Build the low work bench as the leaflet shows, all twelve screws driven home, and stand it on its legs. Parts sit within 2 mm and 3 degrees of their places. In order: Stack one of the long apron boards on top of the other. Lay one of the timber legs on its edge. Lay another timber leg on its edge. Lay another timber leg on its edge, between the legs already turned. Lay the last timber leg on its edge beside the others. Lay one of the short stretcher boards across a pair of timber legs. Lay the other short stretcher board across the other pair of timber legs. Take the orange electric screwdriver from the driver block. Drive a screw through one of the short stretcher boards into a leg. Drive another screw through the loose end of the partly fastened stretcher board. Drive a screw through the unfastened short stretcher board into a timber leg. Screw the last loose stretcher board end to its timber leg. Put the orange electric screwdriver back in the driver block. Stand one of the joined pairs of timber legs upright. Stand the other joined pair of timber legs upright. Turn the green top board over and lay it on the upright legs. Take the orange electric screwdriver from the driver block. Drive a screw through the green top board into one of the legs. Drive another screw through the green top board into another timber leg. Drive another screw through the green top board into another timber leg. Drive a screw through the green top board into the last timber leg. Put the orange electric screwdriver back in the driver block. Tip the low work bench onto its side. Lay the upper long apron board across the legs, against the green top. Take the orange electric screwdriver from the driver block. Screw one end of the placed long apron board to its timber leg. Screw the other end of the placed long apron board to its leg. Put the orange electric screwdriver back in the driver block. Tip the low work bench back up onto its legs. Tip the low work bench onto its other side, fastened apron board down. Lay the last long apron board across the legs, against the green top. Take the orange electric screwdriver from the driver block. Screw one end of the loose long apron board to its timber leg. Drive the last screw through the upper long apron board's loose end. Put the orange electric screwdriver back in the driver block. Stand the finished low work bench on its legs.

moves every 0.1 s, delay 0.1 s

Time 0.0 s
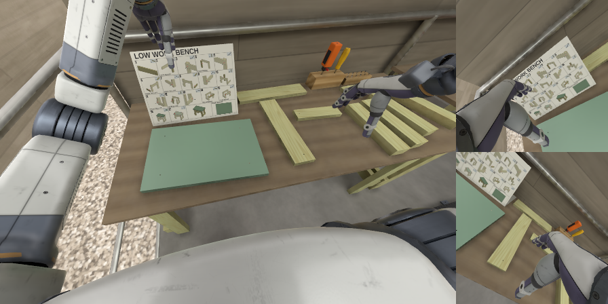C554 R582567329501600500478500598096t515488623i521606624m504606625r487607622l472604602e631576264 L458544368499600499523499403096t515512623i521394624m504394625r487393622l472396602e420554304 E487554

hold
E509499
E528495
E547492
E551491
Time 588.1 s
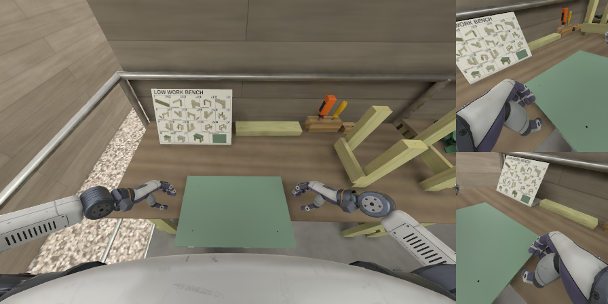C552 R569644303454588487468497595039t515520624i521574626m504574625r487574622l473577610e626589211 L440645304546588486468502405039t515480624i521426625m504426625r488425622l473424610e359563237 E500552

R501496500498499509500 L499497501497501491500
R501496500498498509500e498503502 L499496501497501491500
R501495499498498512500e496506501 L499496499498502488500
R501494497498497514500 L500494497498503486500
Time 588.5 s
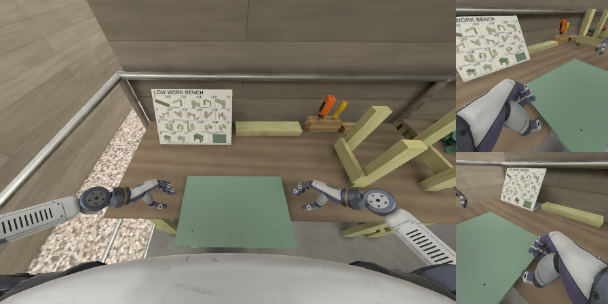C552 R569642303443580484466495594039t515520624i521574626m504574625r487574622l473577610e625591211 L440643304556581482467503406039t515480624i521426625m504426625r488425622l473424610e359562238 E500552

R502493496498497515500 L500494496498503485500
R503493495498496517500 L499492495498504483500
R504492492498495522500 L497491492499505477500e508530479
R505491489499494526500 L496490488499506473500e514542472
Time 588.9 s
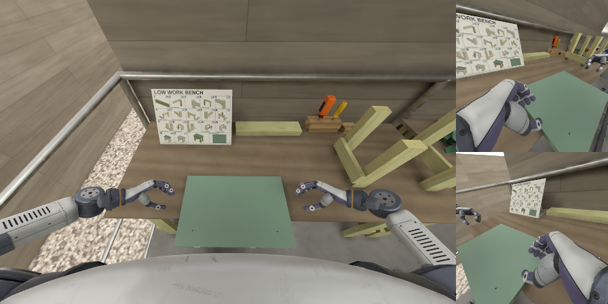C552 R570639301427565479464489593039t515520624i521574625m504574625r487574622l473577610e622596211 L440640302572566477463508408039t515480624i521426625m504426625r488425622l473424610e360568233 E500552

R504490487499493528500 L495490484499507471500e521550470
R503492484500493528500 L495491483500507472500e526551473
R503494482503493526500 L496494482503507474500e530550477
R503498481507493522500 L498498481507507479500e532547480
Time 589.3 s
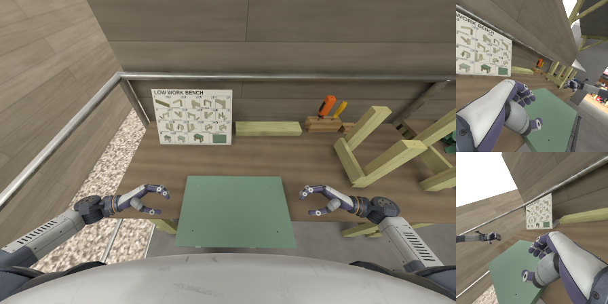C552 R571634295410533471462475589039t515520624i521574625m504574625r487574622l473577610e615605212 L439635296589534470461524411039t515480624i521426625m504426625r488425622l473424610e367586222 E500552

R501503479513494516500 L500504478512506484500e530539483
R499510477518496510500 L502510476518504490500e525529486
R497516474524498504500 L503515474524503495500
R496519473527499501500e484510493 L504518473527502498500
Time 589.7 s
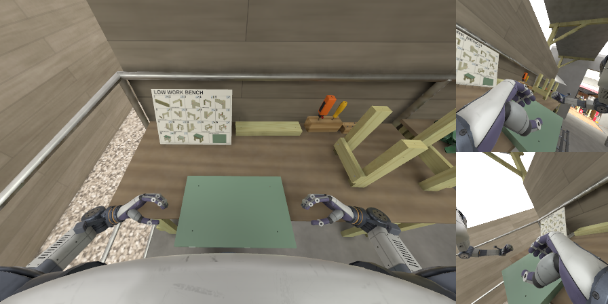C552 R571635286407521470464450579039t515520624i521574625m504574625r487574622l473577610e608611212 L439636287593522469462548421039t515480624i521426625m504426625r488425622l473424610e379601215 E500552

R496521474529499500500e488507495 L505522474529501500500
R497522477529499500500e488507498 L504525477530500500500
R498524482529499500500e486510503 L504526482529500500500
R499526487530500500500e489510509 L502527487529500500500
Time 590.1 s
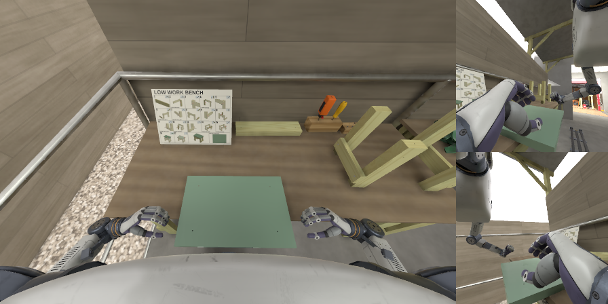C552 R570644276407531480463423553039t515520624i521574625m504574625r487574622l473577610e602615209 L440646277593532480462576447039t515480624i521426625m504426625r488425622l473424610e387608210 E500552

R500530491530500499500e498506514 L501528492529501500500
R501531494528500499500e506502519 L499529496529501500500
R501529498525499499500e510500521 L500528499525500500500
R501525500521499499500e509500521 L500525500521500500500
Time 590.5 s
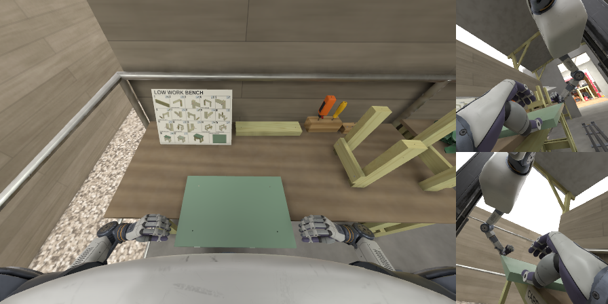C552 R570657273407536494463409519039t515520624i521574625m504574625r487574622l473577610e600618214 L440657275593537494462591481039t515480624i521426625m504426625r488425622l473424610e395615213 E500552

R500518501515500499500e506500516 L500518501515501500500
R499511501509500500500e503500511 L499511501509501501500
R499505501 L500505501504500501500
hold
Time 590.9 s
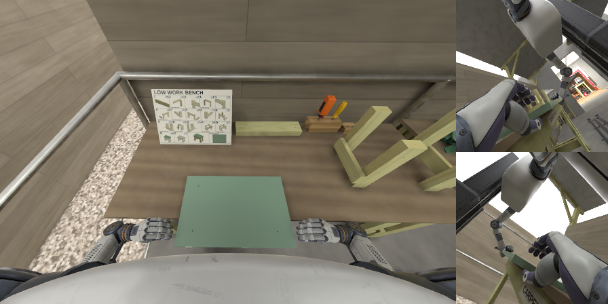C552 R570663273407537500463407502039t515520624i521574625m504574625r487574622l473577610e602618221 L440664275593537501463593498039t515480624i521426625m504426625r488425622l473424610e398619218 E500552

L500500501500500500500
hold
hold
hold
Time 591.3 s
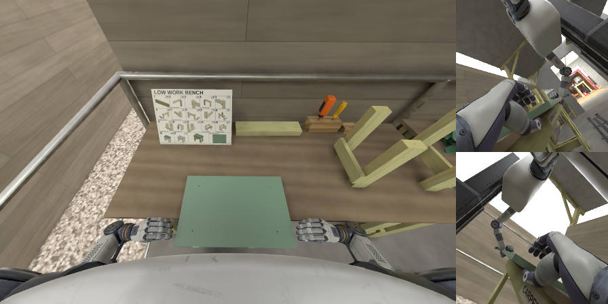C552 R570664274407537500463407501039t515520624i521574625m504574625r487574622l473577610e602618221 L440664275593538501462593499039t515480624i521426625m504426625r488425622l473424610e399619219 E500552

R497501500501500500500 L503500499
R493502501 L508501500
R487502500 L513502501
R483503500 L517503502
R481503499 L519503502
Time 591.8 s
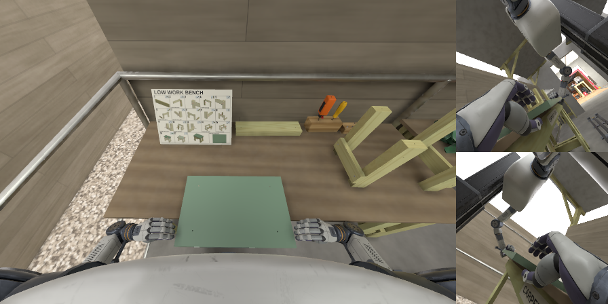C552 R567664274407537501463407500039t515520624i521574625m504574625r487574622l473577610e601619221 L443664275593538501462593499039t515480624i521426625m504426625r488425622l473424610e400620218 E500552

R481504500500501500500 L519504501
R485503500 L515503501500501500500
R489502501 L510502500
R495500501 L504501500
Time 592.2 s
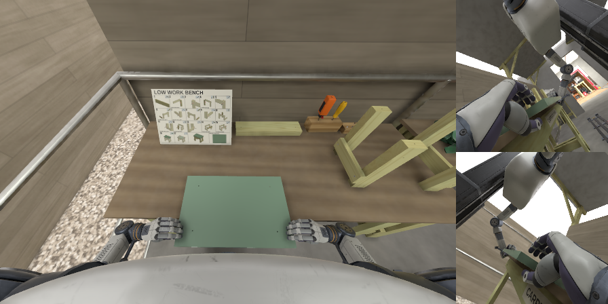C552 R560666274407537501463407500039t515520624i521574625m504574625r487574622l473577610e598620219 L450666276593538501462593499039t515480624i521426625m504426625r488425622l473424610e403622218 E500552

hold
hold
R500500500t500505500i500494500m500494500r500494500l500496500 Lt500495500i500505500m500506500r500506500l500504500
Rt500511500i500488500m500488500r500488500l500490500 Lt500489500i500511500m500512500r500512500l500510500
Rt500511500i500487500m500488500r500487500l500490500 Lt500489500i500511500m500512500r500512500l500511500
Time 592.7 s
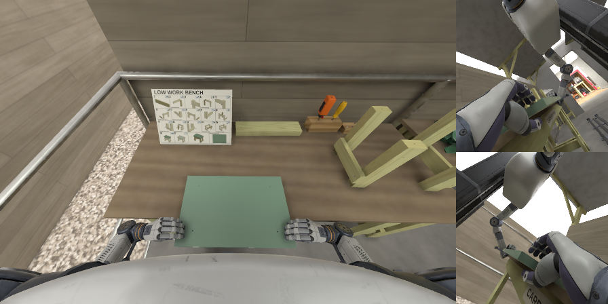C552 R559666274407537501463407500037t515521624i521573626m504573625r487573622l473576610e597621219 L452666276593538500462593499037t515479624i521427625m504428625r488427622l473425610e404622218 E500552

Rt500511500i500488500m500489500r500489500l500489499 Lt500489500i500512500m500511500r500511500l500512499
Rt500503500i500494500m500495500l500494499 L500500500t500498499i500501499m500501499r500504500l500505499
Rt501508497i500495498m500498498r500496500l500493500 Lt502483493i499508496m500504497r500504499
Rt503529488i499485493m501493495r501495498 Lt504465482i499517492m501509494l500499500
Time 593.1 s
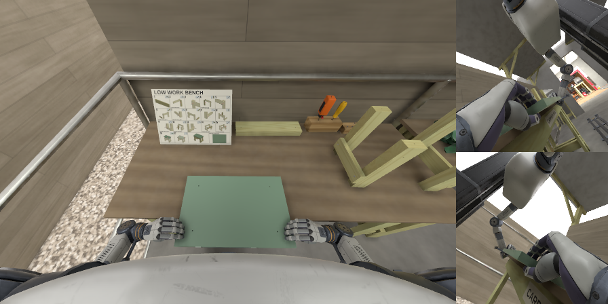C552 R559665274407537502463407500018t515529625i521561627m504561626r487560622l473563609e597621219 L451666276593538500462593499018t515470625i521437626m504437626r487439622l472439609e404622218 E500552

Rt506544476i499476488m501488493r501492497 Lt506456475i499523490m501513494r501506497
Rt507547472i499474487m501487494r501491496 Lt506458475r501508497
Ri500473487m500486494r501492497l500498500 Lt506457475i500525490m500516494l500503500
R500500500499500499500
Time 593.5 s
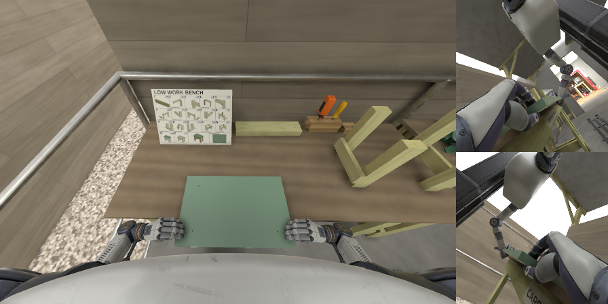C552 R558666274407536502464407500014t515531624i519560625m505561625r487559622l473559609e597621219 L452666276593537500463593499014t515467623i519438624m504437625r488438622l472438609e404622218 E500552

Lr501508497
L500500501t508456474
hold
R501497501498500498500 L500498501498499502500
R501493501496500498500 L500494502496499502500
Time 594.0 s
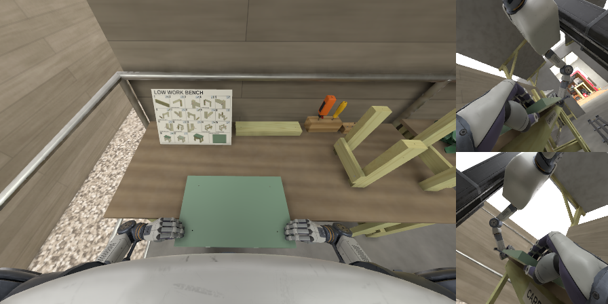C552 R558666274406535502465406500014t515531624i520560625m504561625r487559622l473557609e597621219 L452666276593537500463593500014t514467623i516439624m503437625r488439622l473441609e404623218 E500552

R502486502493500498500 L500486503493500502500
R502478504489500498500 L500477504489500501500
R502470507486500497500e516486485 L500469506486500501500e485488487
R501464510483500497500e519483485 L500463508483499502500e481485487
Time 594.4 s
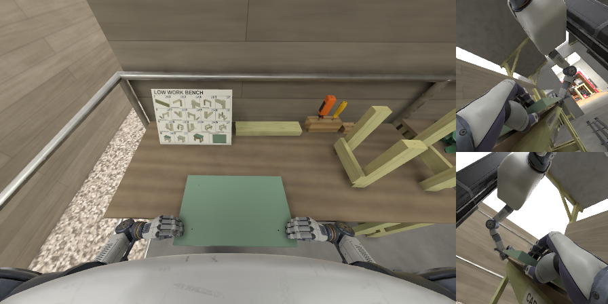C552 R559660275406535498465407507014t515531624i520560625m503561625r487559622l473557609e598620217 L452661277593537497463593492014t514468623i516439624m503438625r488439621l473441609e402621216 E500552

R501461513481500498500e519482487 L500460512481500502500
R501460515480500498500e519483491 L499460515480500502500
R502461517480500498500e520483494 L499461518480500501500
R502461518480500498500e520482497 L500463520480499502500
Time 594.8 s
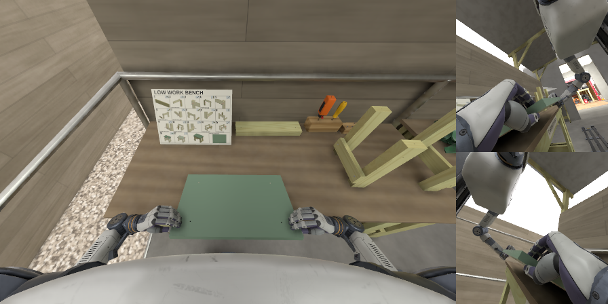C552 R559645279406534490465411529014t516531624i520560625m503561625r487559622l473557609e605614212 L452645281593535488463588471014t514468623i516439624m503438625r488440621l473441609e395616212 E500552

R502461520480500498500 L500464522480500502500
R501464522480499498500e513490504 L499466524481500502500
R501466526480499498500e509495508 L498467526481500502500t507456474i503524489r500506498
R500467528481499498500t506546473i499474488r501491496e506499512 L498469527480500502500e487493514
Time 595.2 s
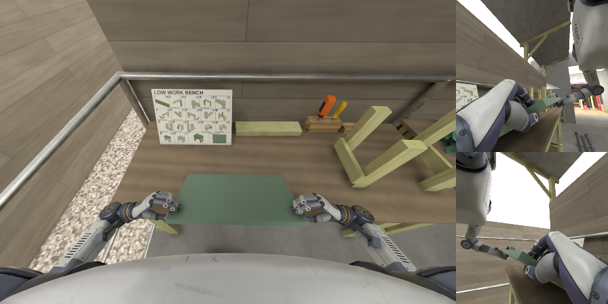C552 R559632286406531483465420549014t515531624i520560625m503561625r487559622l473557609e611609212 L452632288593532480463579451014t514468623i516439624m503438625r488440621l473441609e389611214 E500552

R501468531481499498500e507498516 L499470529480501501500e492497517
R502470532480499498500e510497521 L500473530481501501500t505455473i496520491
R503473534480499498500e509498525 L500474533481501502500i495519492
R503476536481499498500e509497529 L500477536481501502500e491497530
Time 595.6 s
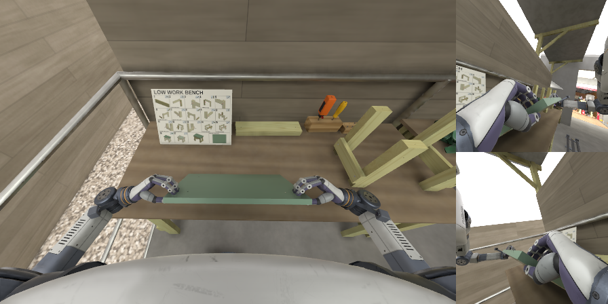C552 R559617299406524474465438570014t515531624i522559625m503561625r487559622l473557609e612609218 L452618300593524472463561430014t516468624i525440624m504438625r487440621l473441609e385610220 E500552

R502479538481498498500e512493533 L499480539481501502500i497521491e497500532
R500481539481498499500e515490535 L499483540481501501500
R500484540481498499500 L499485540481501502500
R501486541481498498500 L498487540481502502500
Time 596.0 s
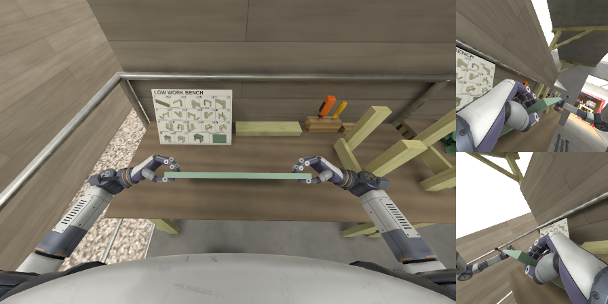C552 R559609312406517469465455582014t515531624i522560625m503561625r487559622l473557609e616608230 L452610313593518468463544418014t516468624i524440625m504438625r487440621l473441609e383609233 E500552

R501488542481498498500 L498490540481502501500
R502490543480498499500 L498493541481502501500
R502493541481498499500 L498495539482501501500
R502495535484498499500 L499496535484502501500
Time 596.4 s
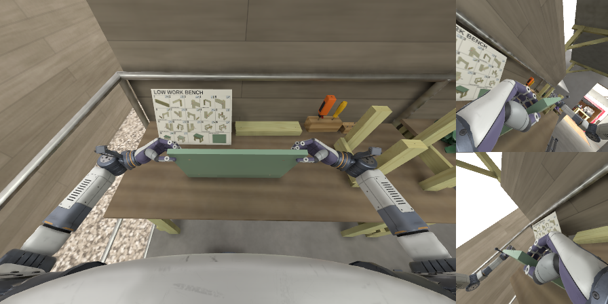C552 R559603330406507466465481592014t515531624i522560625m503561625r487559622l473557609e618605244 L452604331593508463463518409014t516468624i525439625m504438625r487439621l473441609e381606247 E500552

R502497526488498499500 L499498528488502501500e502491529
R501498518491498499500 L499499520491502501500
R501498510494498499500 L499499512495502501500
hold
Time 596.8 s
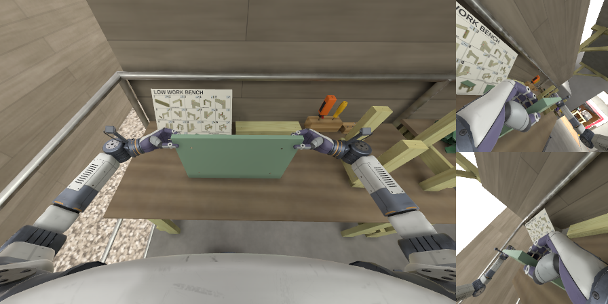C552 R559602341406501465465497594014t515531624i522560625m503561625r487559622l473557609e618603254 L453603342593502463463502407014t516468624i525439625m504438625r487440621l473441609e382604257 E500552

L499499500500502500500
hold
hold
Li495522490r501507497
R500498499
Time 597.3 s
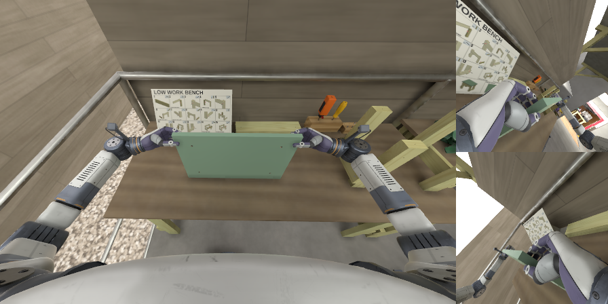C552 R559602343406501466466501594014t515531624i522560625m503561625r487559622l473557609e617603255 L453603345593501463463498407014t516468624i525439625m504438625r487440621l473441609e383603259 E500552

hold
hold
Rt504536483i498480491m501489495r501494497 Lt505465484i503519493m501512495r501505498
Rt501513496i499493498m500496499r500498499 Lt501487496i502506498m501504498r500502500
Rt500499500i500501500m500501500r500501500l500501500 Lt500501500i499499500m500499500r500499500l500499500
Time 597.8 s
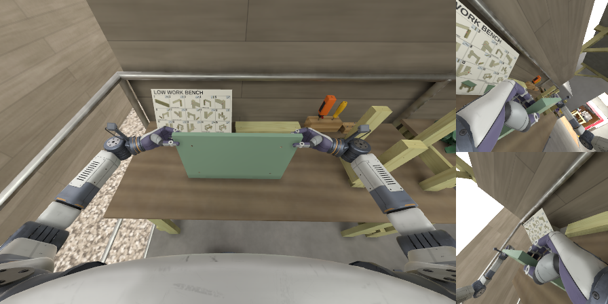C552 R559602343406501466466501594015t515531624i523560625m503561625r487559621l473557609e617603255 L452603345593501463463499407014t514468624i518439624m503438625r488440621l473441609e383604259 E500552

Rt500497500i500503500m500503500r500503500l500504500 Lt500503500i499497500m500496500r500497500l500496500
Rt500496500i500505500m500506500r500505500l500506500 Lt500504499i499495500m500494500r500495500l500494500
Rt501497500i500506500m500506500r500508500l499512500 Li499496500m500496500
Ri499505500m500503500l500508500 Li499499500
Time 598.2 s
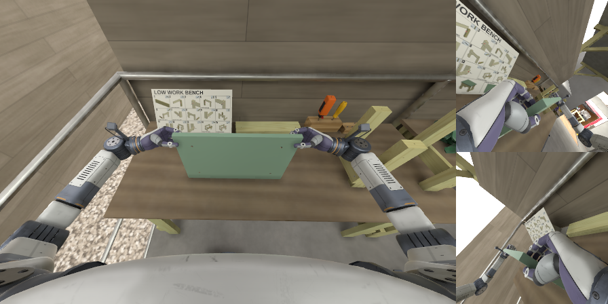C552 R560601343407501464464500593024t515526624i522564625m503565625r487564622l473562609e618602256 L452603345592501462462499408023t514472623i517435624m503433625r487436621l473436609e383603260 E500552

Rt500500501i499502500m501501500l500506500 Lt500502500i500501500r500498500l500496500
Rt500501500r501500500 Lt500501501i502500501r500498500l500496500
R500502500 L500501499t501501501i503499501m501500500
R500504500500501500500 L500504499500499500500t501500501i503499501r500499500l500498500
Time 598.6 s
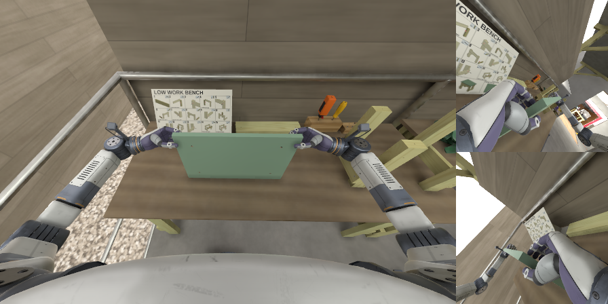C552 R560602343407501464464500593027t515526624i521568625m504568625r487568622l473570610e617602257 L452603345592501461461499408026t514474624i518434625m503432625r487433621l473431609e383603260 E500552

R500511499500504500500e501502493 L500511500500496500500i502499500
R500518498500507500500e500505487 L500518499500493500500
R499526497500510500500e498509481 L501527498500490500500i501499500
R498530497500513500500 L502533497499488500500
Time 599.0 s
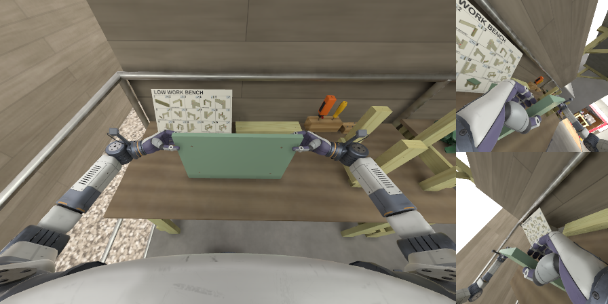C552 R560606343405501468468500595026t515526624i521567625m504568625r488568622l473570610e617603254 L452607345594501466466499406027t515474624i520433625m504432625r487432621l473430609e383605257 E500552

R499534497499514500500 L502536497499486500500
R500536497499514500500 L502535497500486500500
R500534496500514500500 L501534497500487500500
R499531496500513500500 L500531498500488500500
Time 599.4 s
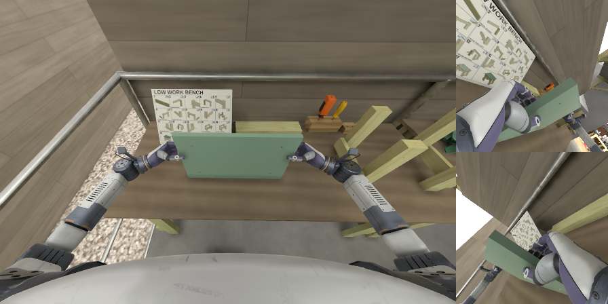C552 R559620343401501489489501599026t515526624i521567625m504568625r488568622l473570610e614609245 L453622344599501486486499401027t515474624i521432626m504432625r487432621l473430609e387611248 E500552

R499524497500510500500 L500524499500490500500
R500517498500506500500 L500516499500493500500
R501510499500503500500 L500508500e501501497
Le498498500
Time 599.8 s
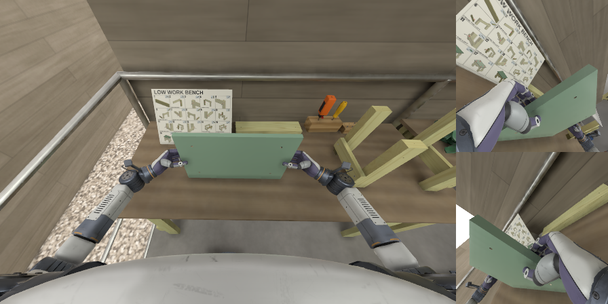C552 R559629342400501501501501600026t515526624i521567625m504568625r488568622l473570610e609614238 L453631344600501498498498400027t515474624i521432626m504432625r487432621l473430609e392617241 E500552

hold
hold
Lt501492500i500507500m500507500
Lt504471494i500520493m500514498
Lt507459482i500520493m500515497
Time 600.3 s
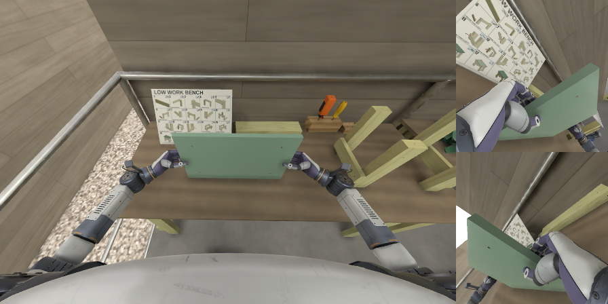C552 R559630342400501501501501600026t515526624i521567625m504568625r488568622l473570610e609615237 L453631344600501498498498400024t515473624i521434626m504434625r487432621l473430609e392616241 E500552

Lt508456472i499520491m500514495
Lt508457472i498519491m501517493
Lt507459473i498520491m501519492
L500499500t507459474
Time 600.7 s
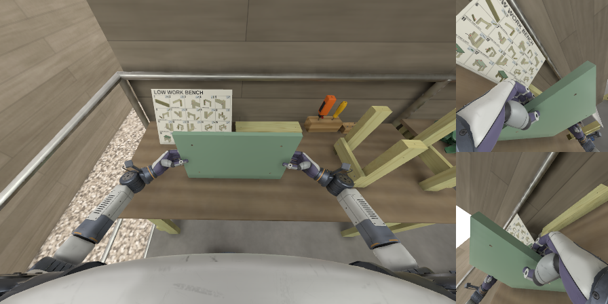C552 R559630342400501501501501600026t515526624i521567625m504568625r488568622l473570610e609615237 L453632344600501498498498400011t517464623i522438625m503438626r487432621l473430609e392616241 E500552

Lm502519492
hold
hold
hold
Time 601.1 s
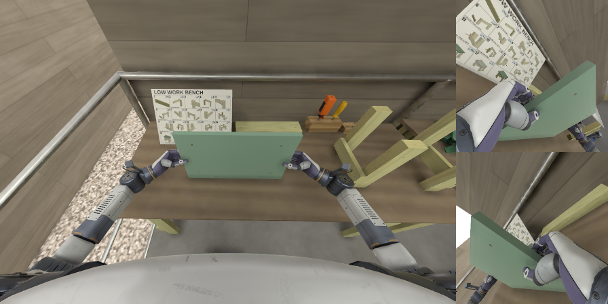C552 R559630342400501501501501600026t515526624i521568625m504568625r488568622l473570610e609615237 L453632344600501499499498400011t517464623i523438625m504438626r487432621l473430609e392616241 E500552

hold
hold
hold
L500497499
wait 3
Rt501515500i500490500m500487499
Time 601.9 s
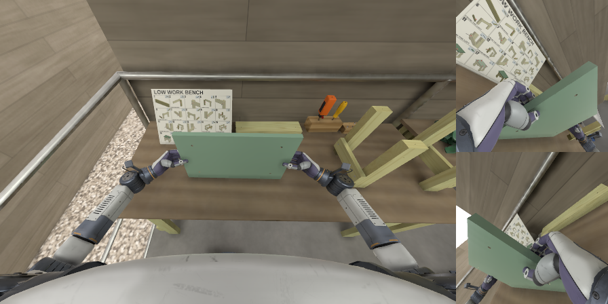C552 R559630342400501501501501600026t515526624i521568625m504568625r488568622l473570610e609615237 L453632344600501499499498400011t517464623i523438625m504438627r487432621l473430609e392616241 E500552

Rt505535490i500480493m500486498
Rt507541481i499480492m500486496
Rt508544472i499480492m501483494
Ri498480492m501482493
